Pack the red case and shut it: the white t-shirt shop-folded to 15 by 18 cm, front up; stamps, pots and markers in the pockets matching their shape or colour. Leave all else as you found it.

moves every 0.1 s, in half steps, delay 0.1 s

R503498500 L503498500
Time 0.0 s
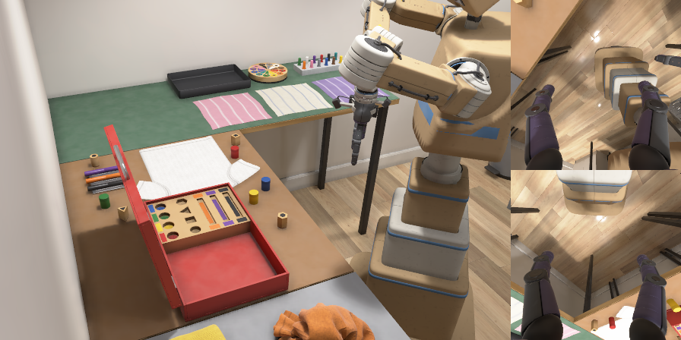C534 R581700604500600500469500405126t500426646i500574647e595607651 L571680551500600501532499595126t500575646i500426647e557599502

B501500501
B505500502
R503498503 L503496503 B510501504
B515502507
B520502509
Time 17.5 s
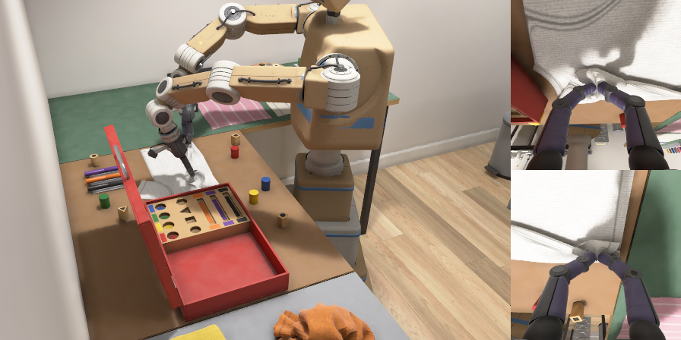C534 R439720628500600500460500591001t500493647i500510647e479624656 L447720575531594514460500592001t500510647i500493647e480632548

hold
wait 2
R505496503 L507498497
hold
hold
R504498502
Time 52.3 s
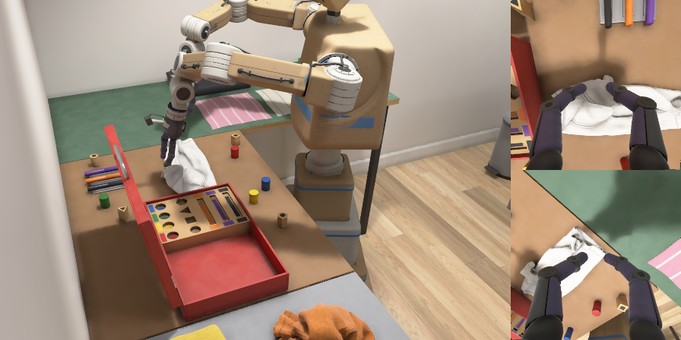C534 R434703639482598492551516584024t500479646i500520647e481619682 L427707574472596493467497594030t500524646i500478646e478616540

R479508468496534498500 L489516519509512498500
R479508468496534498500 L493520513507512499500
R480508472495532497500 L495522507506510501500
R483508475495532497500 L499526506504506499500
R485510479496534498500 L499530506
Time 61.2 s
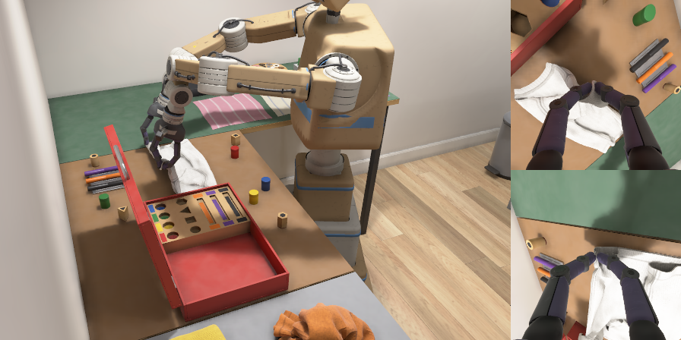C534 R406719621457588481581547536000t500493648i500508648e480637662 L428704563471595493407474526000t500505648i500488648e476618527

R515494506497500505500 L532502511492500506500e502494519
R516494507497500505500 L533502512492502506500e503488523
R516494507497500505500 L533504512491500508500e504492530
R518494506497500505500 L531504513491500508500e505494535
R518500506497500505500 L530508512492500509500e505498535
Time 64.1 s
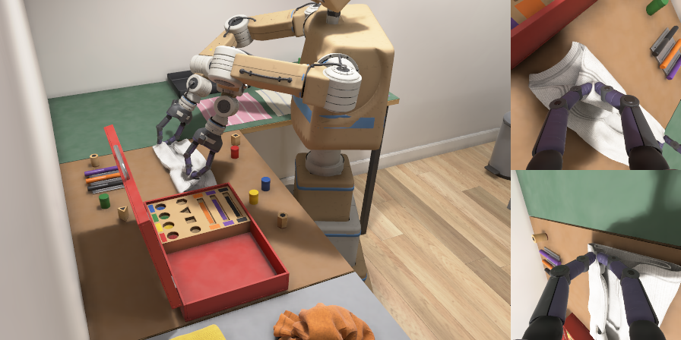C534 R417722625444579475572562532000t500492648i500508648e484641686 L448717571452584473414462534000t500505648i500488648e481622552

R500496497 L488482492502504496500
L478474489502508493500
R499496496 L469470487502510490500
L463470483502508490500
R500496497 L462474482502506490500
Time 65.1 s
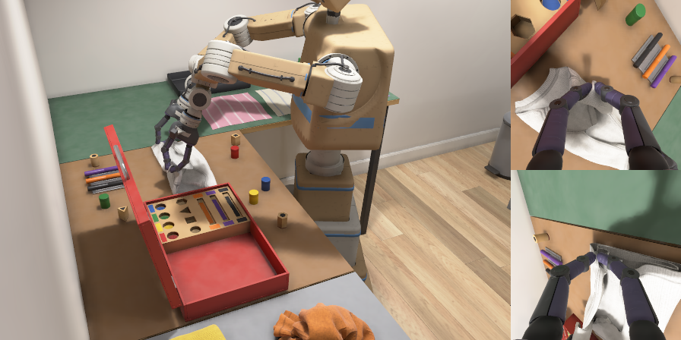C534 R415721624444579475572562532000t500492648i500508648e483641684 L432708565458588479414469540000t500505648i500488648e478615540

L485496491
R502496499 L501498494498500504500
L514500502498500507500
L525504508495500509500
L530508512494500512500
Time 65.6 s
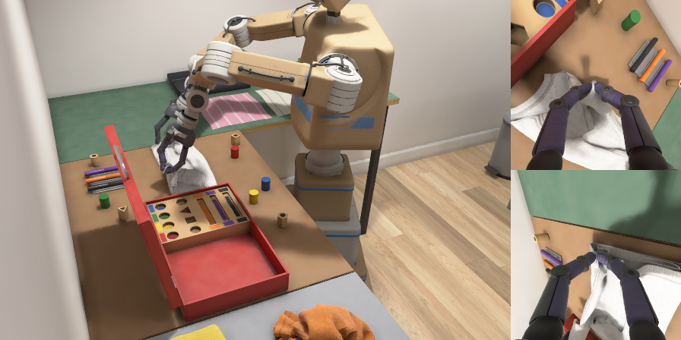C534 R415721624444579475572562532000t500492648i500508648e483641684 L430708564456587478415467541000t500505648i500488648e478615540

L531512513494500512500
L531514513494500512500
L530518512495500509500
L527520511495500507500
L525522508497500505500
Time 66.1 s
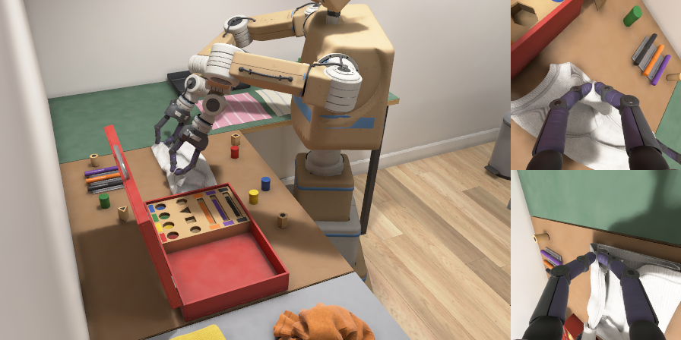C534 R415721624444579475572562532000t500492648i500508648e483641684 L437712568447581474418461543000t500505648i500488648e480619547

L521520506497500505500
L515516503498500504500
L511510501
hold
hold
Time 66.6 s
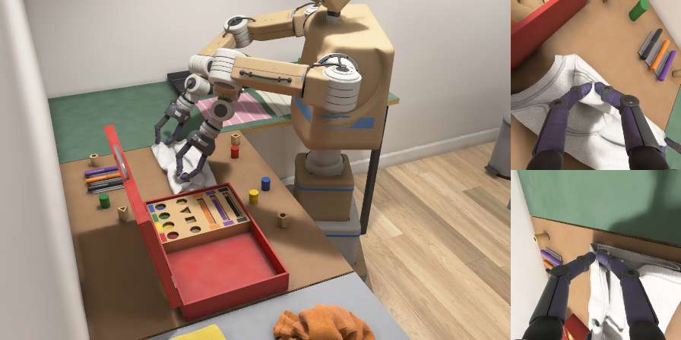C534 R415721624444579475572562532000t500492648i500508648e483641684 L441717569445579472420459543000t500505648i500488648e481624552

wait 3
L500496497
hold
hold
L503498497
hold
Ri500471484 Li500516493
Rt500514492i500479488 Lt500494496i500511495
Rt500502496i500494495 Lt500503498i500503498
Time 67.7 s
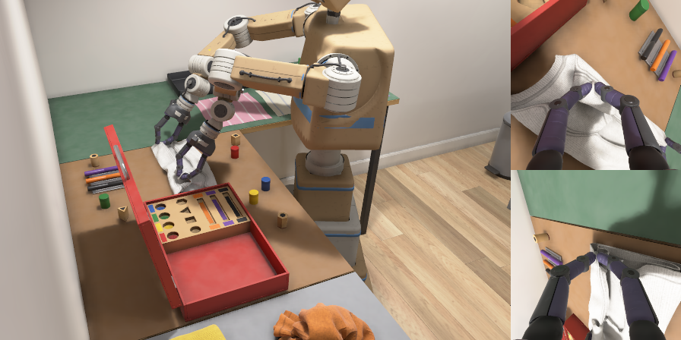C534 R415721624444579475572562532000t500492648i500508648e483641684 L441717569445579472420459543000t500505648i500488648e481624552

Rt500493498i500505498 Lt500509499i500497499
Rt500492499i500507499 Lt500510499i500496499
Rt500492500i500508500 Li500495500
Rt500497501i500504501 Lt500503500i500498500
Li500499500
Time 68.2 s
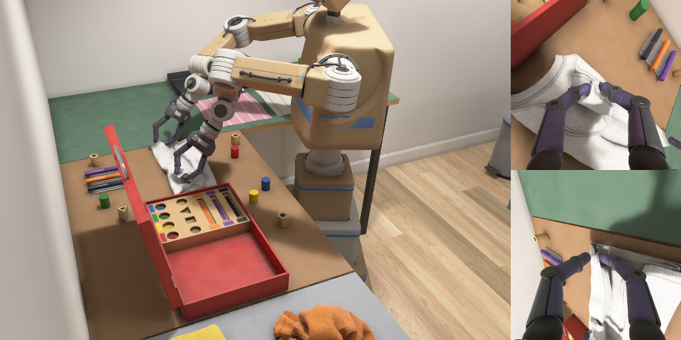C534 R415721624444579475572562532015t500483646i500515646e483641684 L441717569445579472420459543014t500516646i500485647e481624552

Rt500501500
hold
R504494499502500499500 L502496499
R506484501502500496500 L502488499500502497500
R508470504504500492500 L504478499499504493500
R516456510508498488500 L504466499500508487500
R524446517513494484500 L503462497500510484500
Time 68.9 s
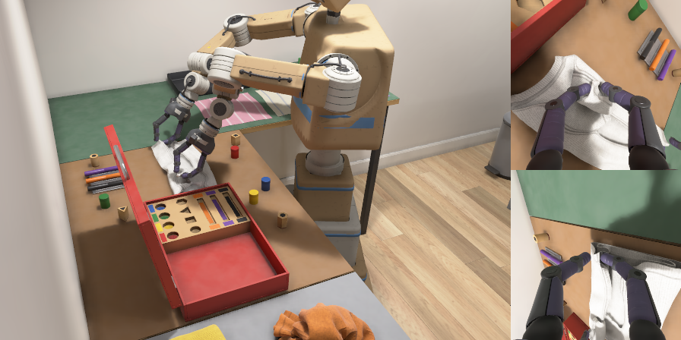C534 R416719625446581476574559532014t500484646i500515647e483639684 L441715569446580473419461544015t500516646i500485646e481623551

R530448527515490483500 L500466497502512483500
R533452535515488483500 L500474497502514483500
R537458542513488484500 L497480497500516484500
R538464544513488484500 L496484498500516484500
R538468547515488483500 L493486495500514484500
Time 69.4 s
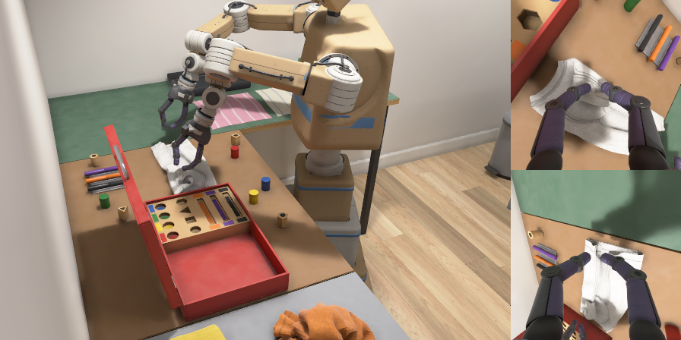C534 R423707633458589482577545544014t500484646i500515647e483628688 L441708569455587479420472554015t500516646i500485646e479614544

R538470547515486483500 L491488495502514483500e498484478
R536474545514484486500 L489488493503516485500
R538476541511480488500 L488488494502516486500
R537478540512478490500 L484488493502516486500
R536480538512478490500e508474514 L482490494502516486500
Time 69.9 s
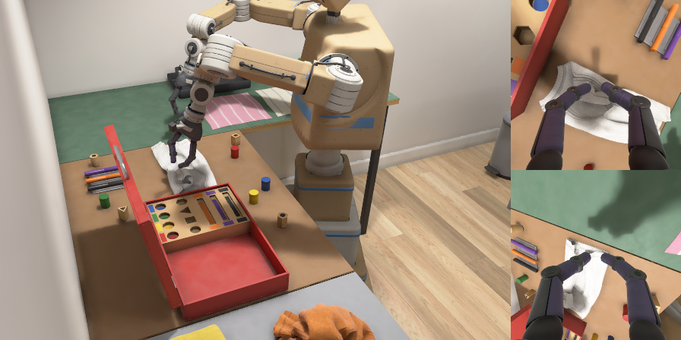C534 R433701645471595487575530559014t500484646i500515647e485620694 L438706569466593485425483564015t500516646i500485646e478611538

R529484533511480491500e506476508 L484492493502514486500
R523486528509482492500 L484494493501512489500
R519492521506486495500 L488496494501508492500
R514492514505492496500 L492496496501506494500
R511496507502496496500
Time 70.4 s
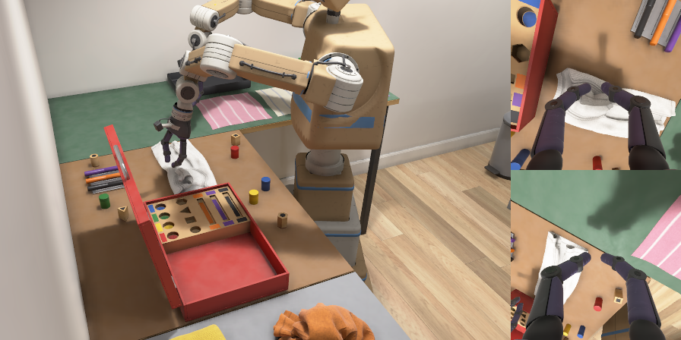C534 R439698653479597491565520573014t500484646i500515647e487615698 L433705568475596489431490572015t500516646i500485646e478610537

hold
hold
hold
L500498497500506497500
L499500498499512496500
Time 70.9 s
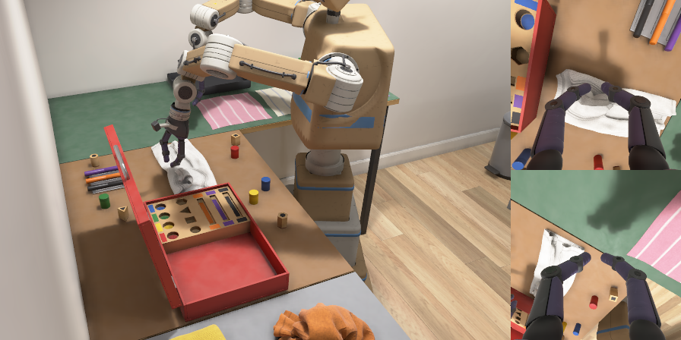C534 R440697654481598492564519574014t500484646i500515647e488615698 L433705568476596489432491573015t500516646i500485646e478610537

L497506500498518494500
L496512501498522494500
L496518501498526491500e498526510
L497522500498526491500e496534508
L500526500498526491500e496538508
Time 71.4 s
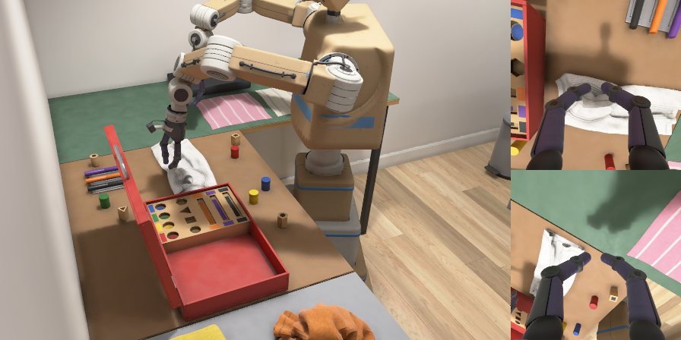C534 R440698654481598492564519574014t500484646i500515647e488615698 L431707568480598491445496583015t500516646i500485646e478612538

L501530502498524494500e496538511
L505538503499518496500
L507540505
L508536504e500540510
L510524502e501530504
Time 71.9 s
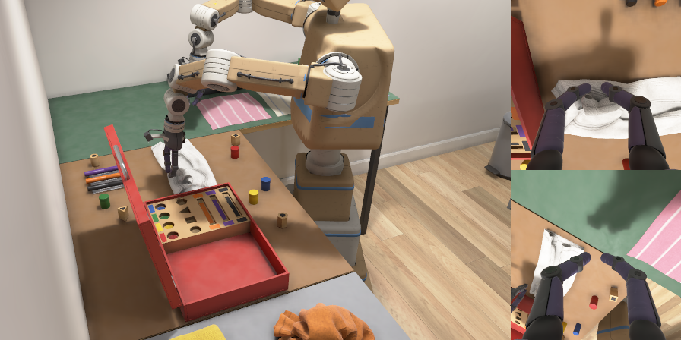C534 R440698654481598492564519574014t500484646i500515647e488615698 L431717570484599493460500592015t500516646i500485646e478621541

L513510500502500499500e498516501
L517500505502502496500e503510500
L525496508502500493500e503506503
L532496511504500492500
L533492512505500491500
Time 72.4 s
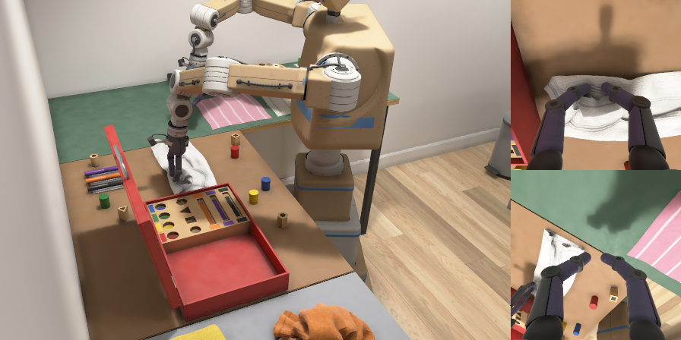C534 R440698654481598492564519574014t500484646i500515647e488615698 L434720571487599494460500592015t500516646i500485646e477625540

L533490509505500491500
L533486509505500491500
L533486509504500492500
L534488511502500493500
L533490512501500494500
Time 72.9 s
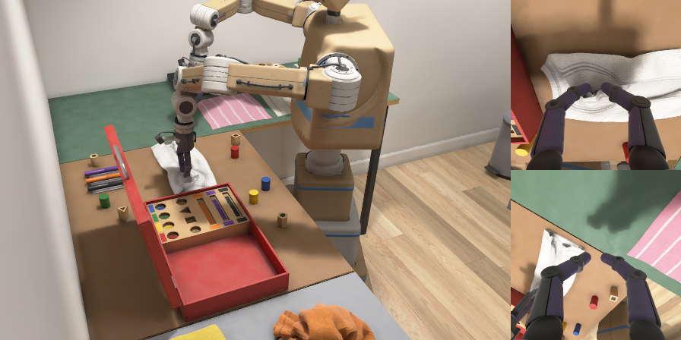C534 R440697654481598492564519574014t500484646i500515647e488615698 L442718575494600498461500592015t500516646i500485646e477623538

L531494513502500493500
L531498513505500491500
L533502512507500489500
L533502512504500489500
L533504512502500490500
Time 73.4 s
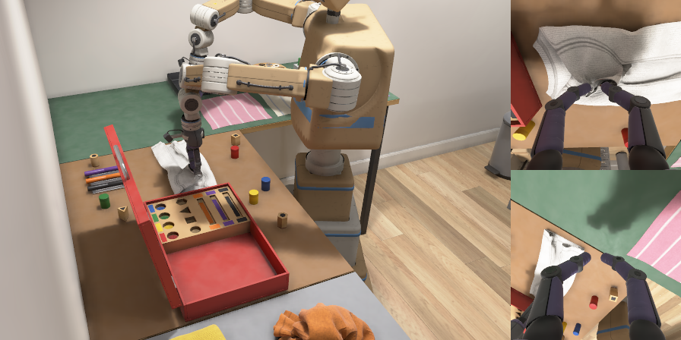C534 R440698654481598492564519574014t500484646i500515647e488615698 L450718579501600501461499592015t500516646i500485646e477623537

L533504512504500492500
L534502511504500492500
L532498511504500492500
L527488511
L524478511e501482504
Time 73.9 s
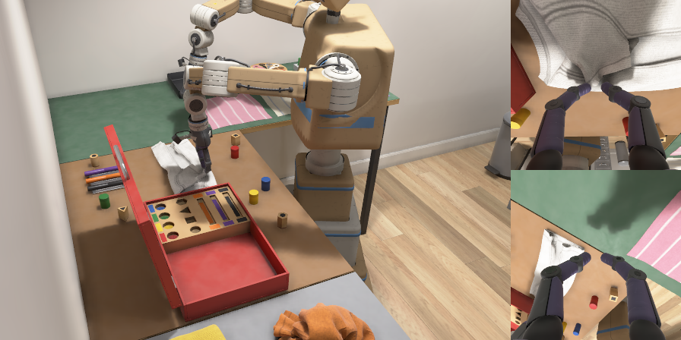C534 R440697654481598492564519574014t500484646i500515647e488615698 L458719582509600504461500592015t500516646i500485646e477625538

L518470509500500503500e501474504
L511466507e501476504
L502464506498500504500e502476509
L498464504498500507500
L497466503496500508500
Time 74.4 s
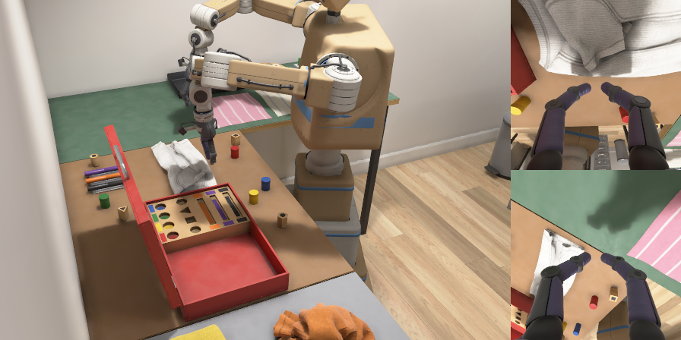C534 R440697654481598492564519574014t500484646i500515647e488615698 L461712585507600503460500592015t500516646i500485646e477619538

L494464499496500508500
L494468499497500505500
L494472499498500504500
L494478499498500504500
L497484500
